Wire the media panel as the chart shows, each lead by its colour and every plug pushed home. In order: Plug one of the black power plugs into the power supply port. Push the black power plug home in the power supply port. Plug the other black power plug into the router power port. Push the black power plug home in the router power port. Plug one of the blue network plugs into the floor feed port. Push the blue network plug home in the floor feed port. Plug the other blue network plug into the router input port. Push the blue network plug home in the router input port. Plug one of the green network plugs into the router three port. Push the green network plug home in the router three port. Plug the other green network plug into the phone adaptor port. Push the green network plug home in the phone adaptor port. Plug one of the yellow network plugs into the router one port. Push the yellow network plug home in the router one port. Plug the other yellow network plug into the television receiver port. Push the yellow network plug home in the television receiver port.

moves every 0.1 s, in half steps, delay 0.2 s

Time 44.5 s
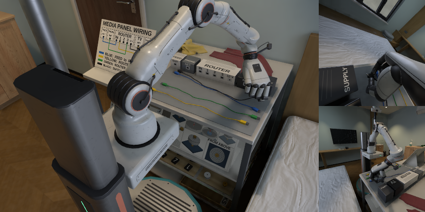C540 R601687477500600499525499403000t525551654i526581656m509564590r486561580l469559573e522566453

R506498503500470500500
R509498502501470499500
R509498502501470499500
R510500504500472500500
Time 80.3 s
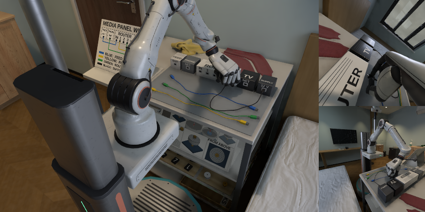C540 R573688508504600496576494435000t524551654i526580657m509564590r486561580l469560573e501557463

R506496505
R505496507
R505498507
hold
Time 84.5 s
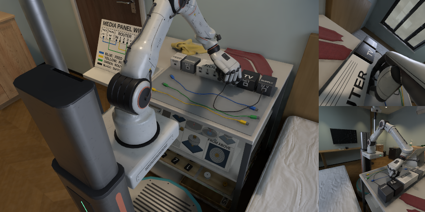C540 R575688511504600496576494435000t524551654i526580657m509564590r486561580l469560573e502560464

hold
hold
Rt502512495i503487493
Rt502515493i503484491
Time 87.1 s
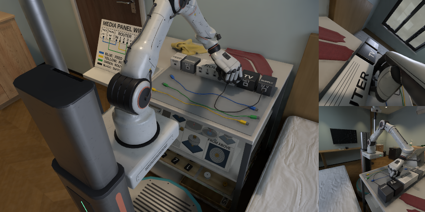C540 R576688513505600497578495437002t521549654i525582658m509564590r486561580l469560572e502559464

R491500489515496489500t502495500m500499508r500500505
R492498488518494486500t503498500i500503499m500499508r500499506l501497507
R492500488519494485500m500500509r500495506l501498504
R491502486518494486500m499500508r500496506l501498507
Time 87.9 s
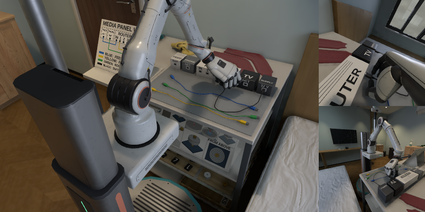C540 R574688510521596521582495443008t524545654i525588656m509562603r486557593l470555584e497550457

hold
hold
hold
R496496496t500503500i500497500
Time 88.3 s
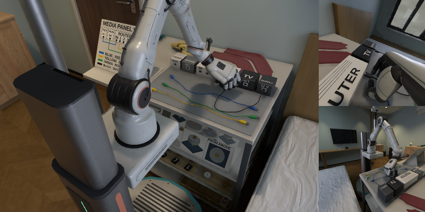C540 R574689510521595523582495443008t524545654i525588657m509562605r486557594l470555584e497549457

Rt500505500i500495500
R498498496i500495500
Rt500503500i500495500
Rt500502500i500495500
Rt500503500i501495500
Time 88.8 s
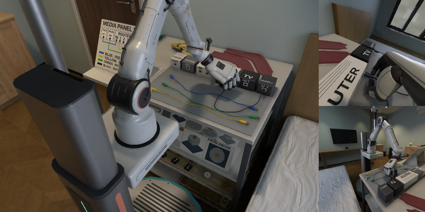C540 R573688509521595523582495443001t524550654i525583657m509562605r486557594l470555584e496549456

R499498499t500503500i500499499
Rt500499500
Rt501506497i501492496m500500498r500500498l501500499
Rt502513493i503485492m500499495r500500496l501501496
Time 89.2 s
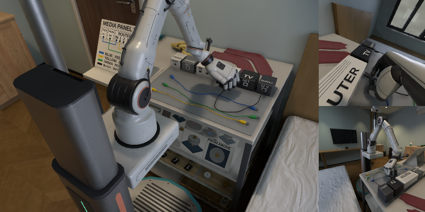C540 R573688509521595523582495443000t524552655i526581657m509562605r486557594l470555584e496549456

Rt503519490i504480489r500500496
R500498500t502517491i503484491m500500495r500500496l501501496
R503498503t502513493i503487493m500500495r500500496l501501496
R503500506t502510495i502491495m500500496r500500496
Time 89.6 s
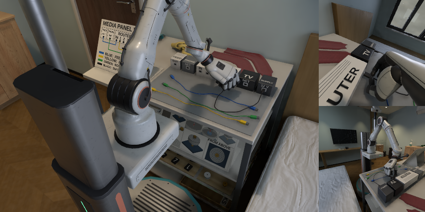C540 R573688509521595523582495443000t524552655i526579656m509561601r486557590l470556581e496549456

R505498507501500499500t502512494i502489494m500500496r500501496l500501497
R505496510t502514493i502486493m500500496r500501496l500501497
R505496510t503516492i503486493m500500496r499501496l500501497
R503498511t503518491i503484491m500501496r499501497l500501497
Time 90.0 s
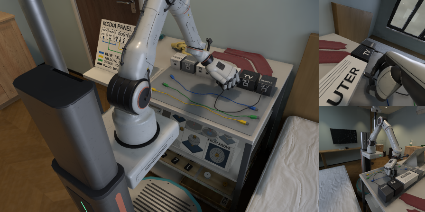C540 R574689509522595523582495443000t523553654i526578655m509561595r486558585l470558576e497549457

R503498511t503520490i502482490r499501497
R503498511t503520489i501481489m500502498r500502498l500501498
R505496512m500502498
R506498514r500502499
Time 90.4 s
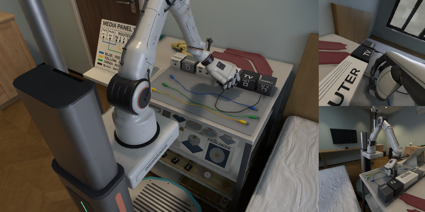C540 R574689510522595523582495442000t524553655i529578656m509562590r486559580l469559573e497550457

R505498515
R505498515
hold
hold
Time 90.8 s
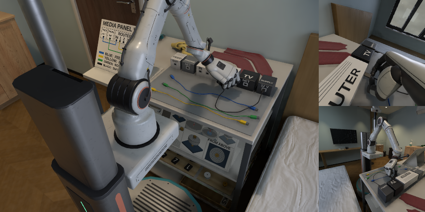C540 R574689510522595523582495442000t523554655i527577655m509564589r486560579l469560572e497550457

R504498514
R502498510
R499498504
R497500500
R496500499
R497498497
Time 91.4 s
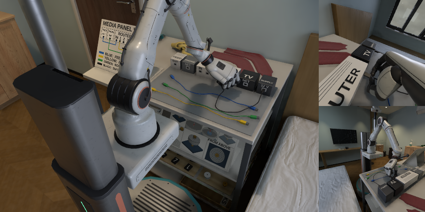C540 R574689510522595523582495443000t525554655i527577655m509564589r486560579l469560572e497549457

R497498497
hold
hold
R499498499t502517490i502484491m500499502r499500501l501500501
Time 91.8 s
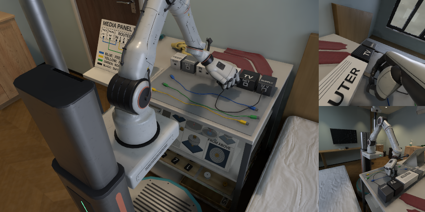C540 R574689510522595523582495443000t525554655i528576655m509564589r486560579l469560572e497549457

R499498501t500507495i500495496m500498507r499500504l500500504
Rt500494500i498508500m500501510r500497512l501497509
Rt499490502i498513502m500499513r500499508l501496510
Rt500489502i498513502m500497507r500499504
R500496497t500494500i499507501m500498506r500500503l501499504
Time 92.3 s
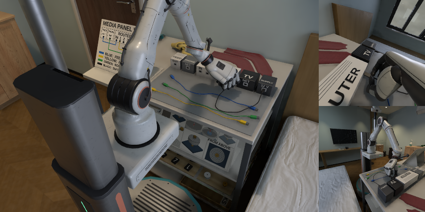C540 R574688510522595523582495443003t525549655i526584655m509563600r486558589l470556581e496549457

R498486496t500499499i499501500m500500503
R497478494r500500503
R497474494r500499502
R500476494i500499500
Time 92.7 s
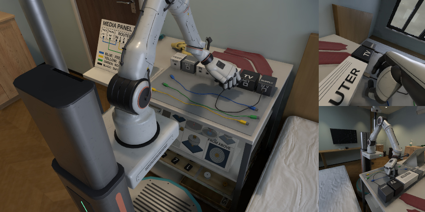C540 R573686510522595523582495443010t525544655i525590657m509561606r486558592l470555585e496548455

R498476493
R497478494
R498484496
R500494497
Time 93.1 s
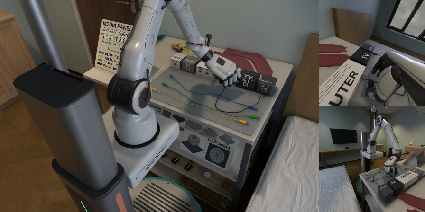C540 R573681509522595523582495443010t524544655i525590657m509561606r486557594l470555585e494545452

hold
R499498499
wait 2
R505490494499506501500
R511482488497512503500
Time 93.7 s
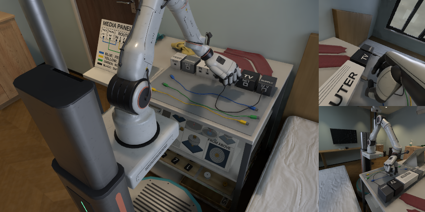C540 R573681509522595523582495443010t524544655i525590657m509561606r486557594l470555585e494544452

R516476482497520503500
R520472478494526503500
R521478473495530506500
R523486472495532509500
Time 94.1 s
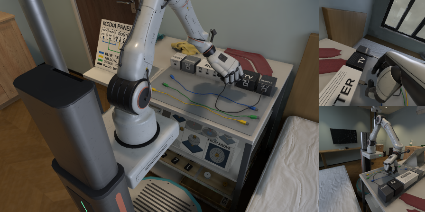C540 R576676505523596517573495432010t524544655i525589657m509561606r486557594l470555585e495544452

R522492469495534509500
R522492469495534509500
R522492466495536509500
R521492468496536507500
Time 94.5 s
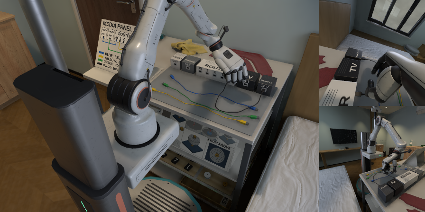C540 R581674498520598508554496416010t524544655i525589657m509561606r486557594l470555585e499548453

R520494466496534507500
R520496466496532510500
R518496465496534510500
R515498465496534507500
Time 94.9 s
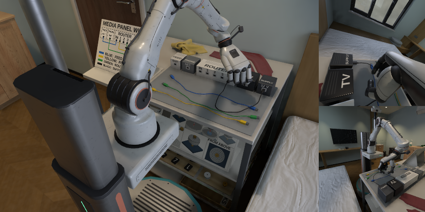C540 R585673491514599501530497405010t524544655i525589657m509561606r486557594l470555585e506553455

R511500467496532507500
R508500470496528507500
R507500477497522506500
R505500483499514504500
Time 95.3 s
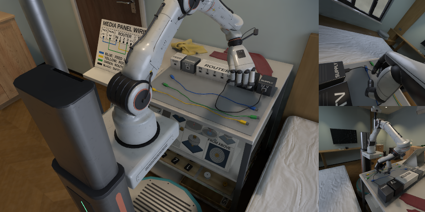C540 R588673484508600496507495400010t524544655i525589657m509561606r486557594l470555585e513559455

R501500490499506501500
hold
hold
R496498502500494500500
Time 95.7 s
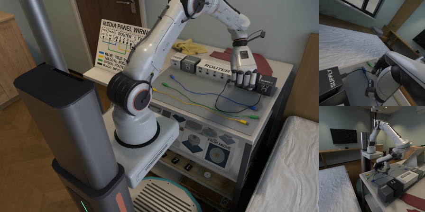C540 R588673481506600494500494400010t524544655i525589657m509561606r486557594l470555585e515561455

R492498503499488501500
R489496506499480501500
R486494506496472502500
R483496507496468502500
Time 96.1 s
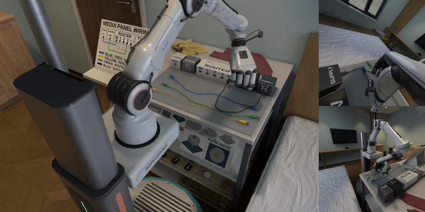C540 R587672483506600494512494401010t524544655i525589657m509561606r486557594l470555585e513559455

R481498507497466503500
R481496509497462503500
R482494511497462503500
R482494511497464503500
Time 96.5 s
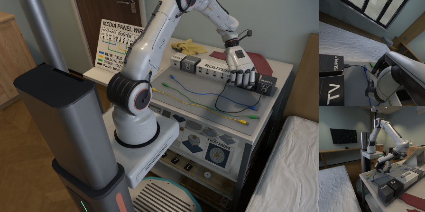C540 R584672484505600493535492407010t524544655i525589657m509561606r486557594l470555585e507553454

R481494509497466503500
R479494511496464504500
R479496511496464504500
R482496511497464503500
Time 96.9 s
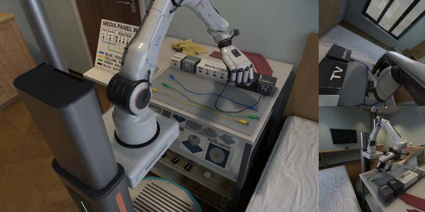C540 R579671488504600491563491423010t524544655i525589657m509561606r486557594l470555585e502548452

R482496511497464503500
R482496511497464503500
R479498511499464504500
R479496511499464504500
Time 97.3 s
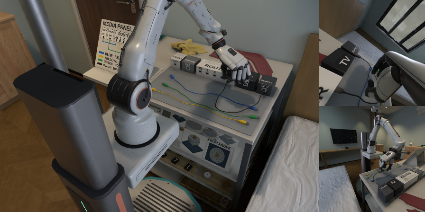C540 R576671490504599490580491440010t524544655i525589657m509561606r486557594l470555585e497544449

R478498512497464503500
R478498512497464503500
R479498511499464504500
R478496510499464504500
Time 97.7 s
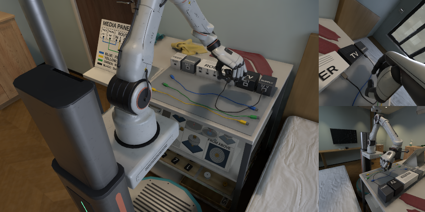C540 R571671494504599488593492465010t524544655i525589657m509561606r486557594l470555585e492540445

R478496510499464504500
R478496512499464504500
R478496515499464504500
R480498517500464503500
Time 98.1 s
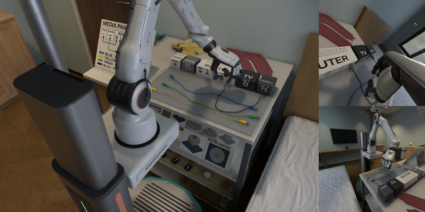C540 R566671497504599487600495496010t524544655i525589657m509561606r486557594l470555585e489536441

R478500515500464503500
R477498517500464503500
R477496517500464503500
R475498515500464503500
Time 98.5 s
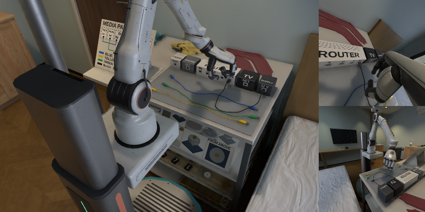C540 R561671501506599488598497520010t524544655i525589657m509561606r486557594l470555585e486534437

R475496515500464503500
R475498515500464503500
R475498515500464503500
R475500515500464503500
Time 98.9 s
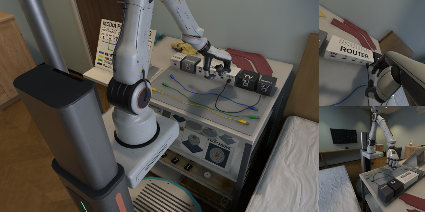C540 R555671505508599488587499550010t524544655i525589657m509561606r486557594l470555585e484532434

R475498515500464503500
R475498515500462503500
R475496515501462501500
R474498517501464501500
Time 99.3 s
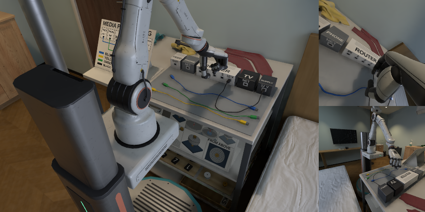C540 R550671509510599489571501570010t524544655i525589657m509561606r486557594l470555585e483531432

R473500518501464501500
R473500518501464501500
R471502520501464501500
R470502521501464501500
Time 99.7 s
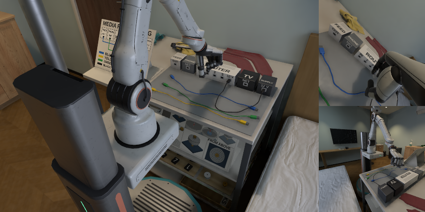C540 R543671514513599493546501589010t524544655i525589657m509561606r486557594l470555585e483530430

R469500523501464501500
R471500523501464501500
R474500520501468501500
R484500512501480501500
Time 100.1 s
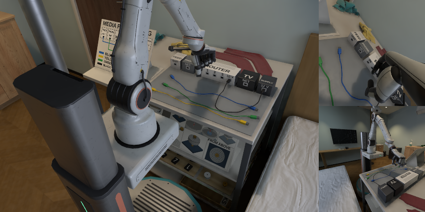C540 R536672519515599496520501598010t524544655i525589657m509561606r486557594l470555585e484531432

hold
hold
hold
R488498508503484500500
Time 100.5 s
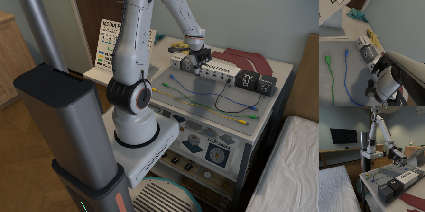C540 R534672520514599497514501599010t524544655i525589657m509561606r486557594l470555585e484531432

R474498517503468500500
R470500521501464499500
R470504521501464499500
R471504520503464500500
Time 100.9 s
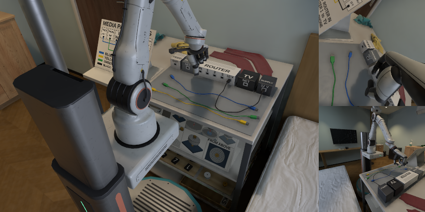C540 R530672523515599501495500600010t524544655i525589657m509561606r486557594l470555585e485532434

R471502520501462501500
R471502520503462500500
R471504520504464501500
R471504520504464501500
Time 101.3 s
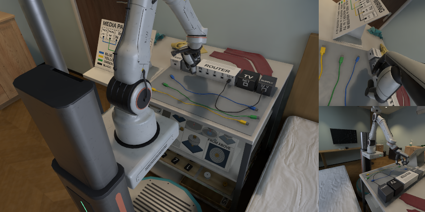C540 R523673529515599507464499593010t524544655i525589657m509561606r486557594l470555585e488534437

R471504520504462501500
R473504518504464501500
R475506515504464501500
R477504514504464498500
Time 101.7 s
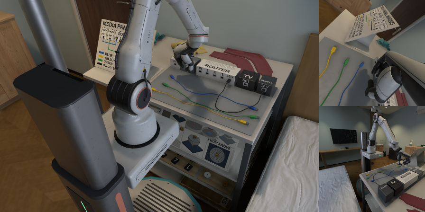C540 R517674533513598513442497582010t524544655i525589657m509561606r486557594l470555585e491537442

R477502514506462500500
R477502514506464500500
R481506512506464500500
R484506512504464501500
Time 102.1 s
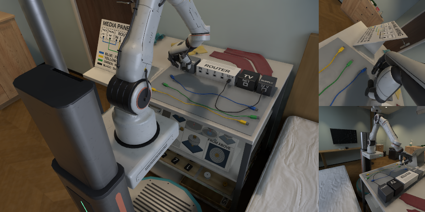C540 R512675537510598520422495562010t524544655i525589657m509561606r486557594l470555585e493541447

R486506509504464501500
R486504509506464500500
R485506508506464500500
R486508506504464498500
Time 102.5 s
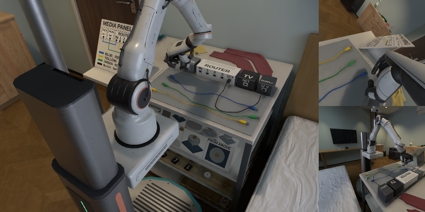C540 R509676539504597525408494538010t524544655i525589657m509561606r486557594l470555585e496545452

R490510505504464498500
R490512505504464501500
R492516503504464501500
R493518505503464500500
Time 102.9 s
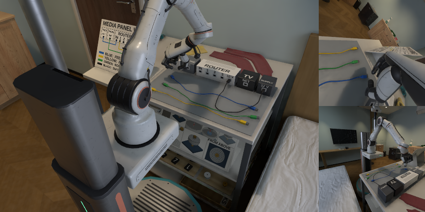C540 R506679541497596529401494510010t524544655i525589657m509561606r486557594l470555585e498551458

R490518505503464500500
R490518505504464498500
R493518505504466498500
R494516503503468500500
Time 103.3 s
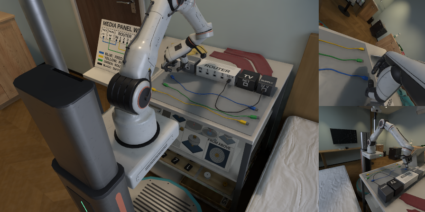C540 R504683542489595530402495482010t524544655i525589657m509561606r486557594l470555585e500559464

R494514503501470501500
R496510502503478500500
R499508499503484500500
R500504497
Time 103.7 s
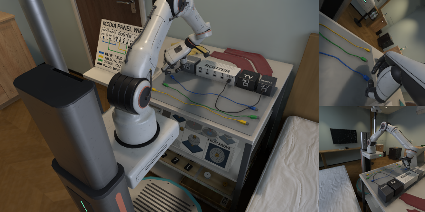C540 R503686543483594529408495461010t524544655i525589657m509561606r486557594l470555585e501565470

R501500499500498500500
R500498497
hold
hold
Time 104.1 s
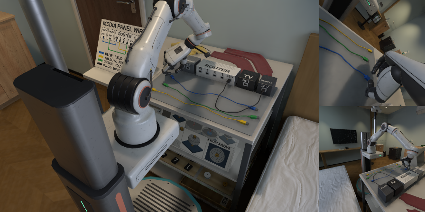C540 R503687543481594528410495457010t524544655i525589657m509561606r486557594l470555585e501566470

hold
R499508499500502500500
R497520497
R496524496500504500500
R497522497500504500500
R499522499500504500500
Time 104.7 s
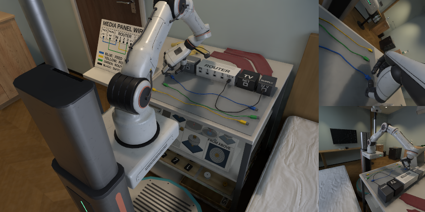C540 R502691543482594529409495459010t524544655i525589657m509561606r486557594l470555585e501568471

R499522501
hold
hold
R500506497i500499500m500500499
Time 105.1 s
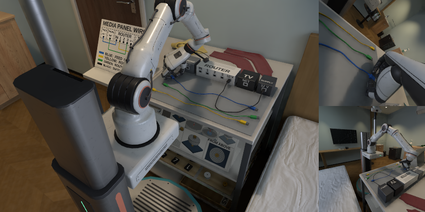C540 R502694543482594529408495461009t524545654i525589656m509561606r486557594l470555585e502570472

Rt500502500i500497499m500500497r500500497l500501497
Rt501504499i501495498m500499495r500500496l501500496
R497506497m500500495r500500496l501501496
Rt501502500m500500495r500500496l501501496
R498502496499500499500t501500501i500500501m500500495r500500496
R500500497493500496500t500498502i499502502m500500496r500501496l500501497
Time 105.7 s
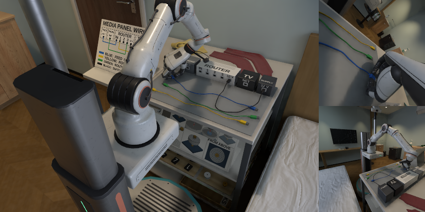C540 R502695543483594529408495461003t524549652i526585654m509561599r486557588l470557580e502570472

R497496497484500494500m500501497r500501497l500501497
R498498496478500491500t500497501m500501499r500502499l500500499
R500500497475500491500t500498501i500502501m500501502r500501501l500499501
R501504499483498492500t500497501i499503501m499500509r500499509l501498508
